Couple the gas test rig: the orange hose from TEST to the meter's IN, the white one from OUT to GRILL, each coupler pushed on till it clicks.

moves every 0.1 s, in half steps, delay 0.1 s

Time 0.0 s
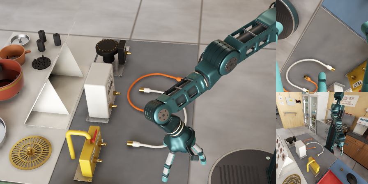C544 R528773450500600500400500508148t500416653i573542653m427542653e560695490

hold
R500496500
R500484500e500484500
R500466500e500466500
R500452500e500450500
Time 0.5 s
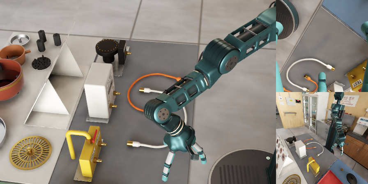C544 R528769450500600500400500508148t500416653i573542653m427542653e560691489

R502446500e500446500
R500448500e500450500
R500450500e500454500
R500454502e500456500
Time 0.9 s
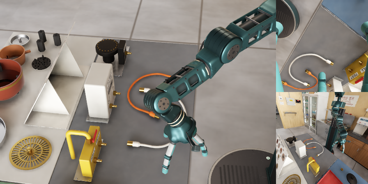C544 R528759450500600500400500508148t500416653i573542653m427542653e560681489

R500454502e500454500
R500454502e500452500
R502456500e500454500
R502464500e502466500
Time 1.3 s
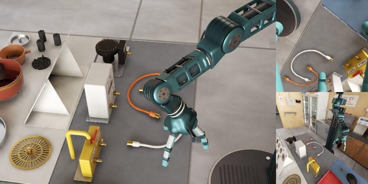C544 R528749450500600500400500508148t500416653i573542653m427542653e560671489

R502480500
hold
hold
hold
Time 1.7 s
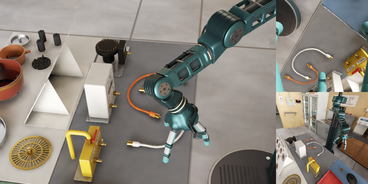C544 R528747450500600500400500508148t500416653i573542653m427542653e560668489

hold
hold
B505500500
B517500500
B533500500
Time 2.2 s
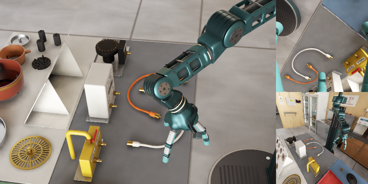C544 R527746450500600500400500508148t500416653i573542653m427542653e558668490

B547500500
B555500500
B555500500
B548500500
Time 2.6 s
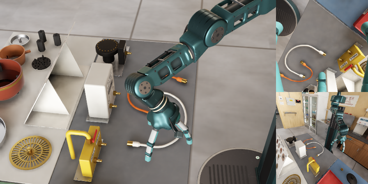C544 R507747452500600500400500508148t500416653i573542653m427542653e537668491

B535500500
B519500500
hold
hold
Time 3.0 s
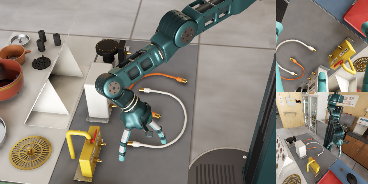C544 R494747453501600500400501508148t500416653i573542653m427542653e527668492

hold
hold
hold
hold
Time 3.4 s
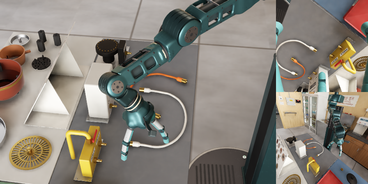C544 R496747453500600500400500508148t500416653i573542653m427542653e528668492

hold
hold
hold
hold
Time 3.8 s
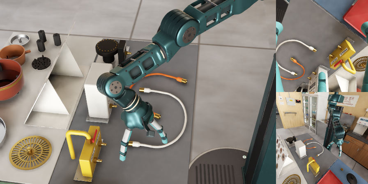C544 R495747453500600500400500508148t500416653i573542653m427542653e527668492

R494504502498498500500t500504500i497498500m503498500
R488510507498494502500t500509500i492495500m508495500
R483516513496492504500t500512500i490494500m510494500
R481520517494490506500t500510500i491495500m509495500
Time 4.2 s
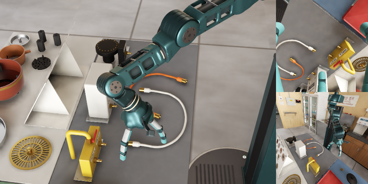C544 R494748454499600499400499505139t500422653i567539653m433539653e527670493

R476524524494488506500t500507500i491495500m509495500
R472528528495484508500t500505500i491495500m509495500
R466534535493482509500t500505500i491495500m509495500
R465536539493478509500t500506500i491495500m509495500
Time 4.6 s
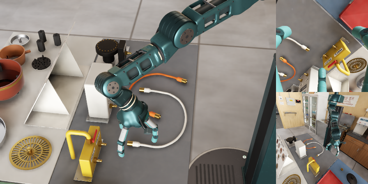C544 R489753458494600495400494495115t500432653i556532653m444532653e525672496

R465540547493478509500t500507500i491495500m509495500
R469540548495476508500t500508500i490494500m510494500
R472540552494476506500t500508500i490494500m510494500
R476542552496476504500t500508500i490494500m510494500
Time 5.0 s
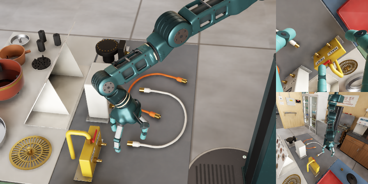C544 R482761468490599488403488479093t500441653i545526653m455526653e522677502

R480540556496476504500t500508500i490494500m510494500
R484542557496476502500t500508500i489494500m511494500
R486540559498476502500t500509500i489494500m511494500
R495544563500476500500t500512500i495497500m505497500
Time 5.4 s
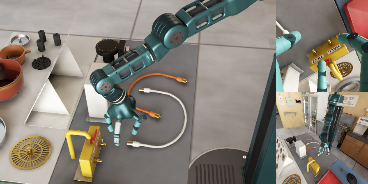C544 R478770479491598483408485464068t500450653i534519653m466519653e521685509

R497540564498476500500t500512500i496497500m504497500
R503542566498476498500t500513500
R505540568500476496500t500504499i492496498m508496498
R511540569502476494500t500513495i481489492m519489492
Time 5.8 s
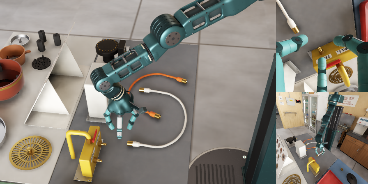C544 R477778492495598481416485448050t500465653i528516653m472516653e520688516

R515540571501478492500t500503499i498499499m502499499
R519540573499478492500t500501501i505503502m495503502
R526540574499478490500i511506504m489506504
R530536574499476488500
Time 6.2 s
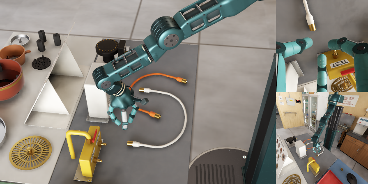C544 R481787507504598480425490435041t500469652i524514652m476514652e519693523

R536536576501478486500
R538532577501478486500
R542532577501480486500
R545530573499480484500
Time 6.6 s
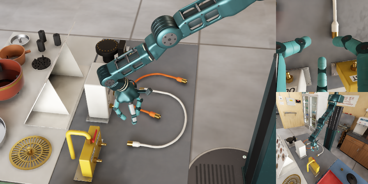C544 R489794523516597482436496424047t500468653i527516652m473516652e520697530

R545526567499482482500
R542522559499486484500
R538518549501488486500
R533514542501490488500
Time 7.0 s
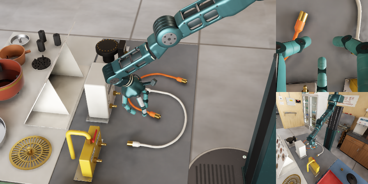C544 R498799536530594483445502417047t500468653i527516652m473516652e522703537

R528510532499492490500
R520506521500494494500
R511502511
hold
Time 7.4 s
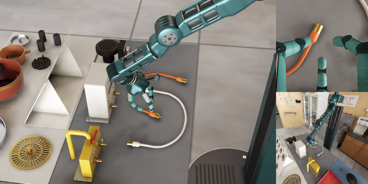C544 R504801542536592485450505414047t500468653i527516652m473516652e522704539

hold
hold
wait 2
Rt500493500i490494501m510494501
hold
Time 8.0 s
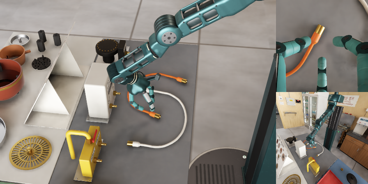C544 R504801542536592485450506414046t500467653i526515653m474515653e522703539

Ri489494500m511494500
Ri492495499m508495499
hold
hold
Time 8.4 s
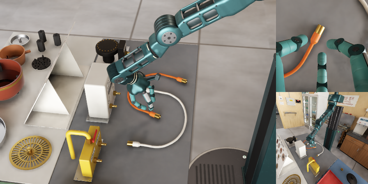C544 R504801542536592485450506414032t500461653i515509653m485509653e522703539

hold
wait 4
R500502500
R500508500
R498514498500500502500
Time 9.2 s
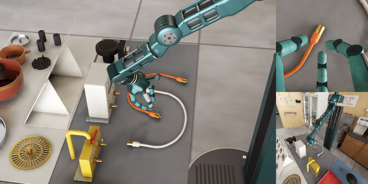C544 R503801542536592485450506414030t500461653i514508653m486508653e523705539

R498520496500500506500
R498524496501500508500e530540500
R502524496501502508500e540552501
R508524497501502508500
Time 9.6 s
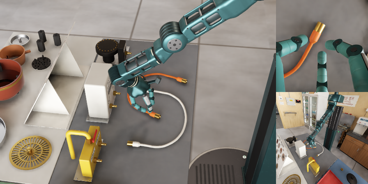C544 R503806542532594485449504414030t500461653i514508653m486508653e529714539

R508520495501500508500
R512516497501500508500
R512510497501500508500
R514508497500500506500
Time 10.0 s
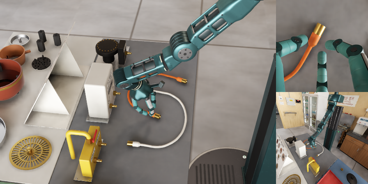C544 R505809541527595485449501414030t500461653i514508653m486508653e539724539

R508506497
R504504500
hold
hold
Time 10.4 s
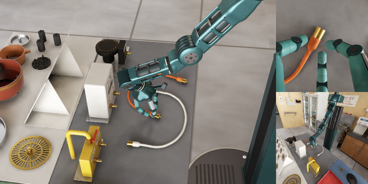C544 R506810541525596486449501414030t500461653i514508653m486508653e542726539

R502502500
R502506500498502502500
R502512500
R502516502
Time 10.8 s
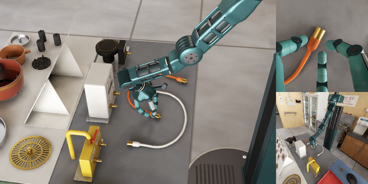C544 R506811541524596485448500415030t500461653i514508653m486508653e542726539

R502516500
R502516500
R500512500
R500510500
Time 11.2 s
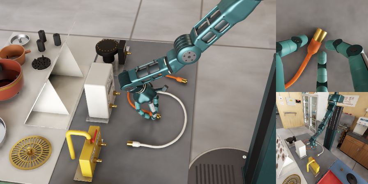C544 R507815541525596485448500415030t500461653i514508653m486508653e540724539

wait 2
Rm499501500
Rm498501501
Rt500511500i497498500
Rt500513503m499501500
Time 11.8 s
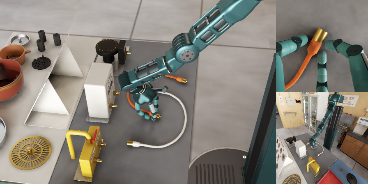C544 R507815541524596485448500415030t500461653i514508653m487508652e539723539

Rt500514503m505497501
Rt500516501m507496501
Rt500519498m509495500
Rt500522495i498499499m509495498
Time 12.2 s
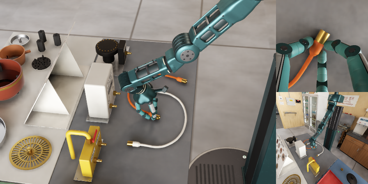C544 R507815541524596485448500415018t500474657i512507653m489506654e539723539

Rt500524492i496498498m508495496
Ri495497497m507496494
Ri493496496m503498496
Ri492495496m500500497
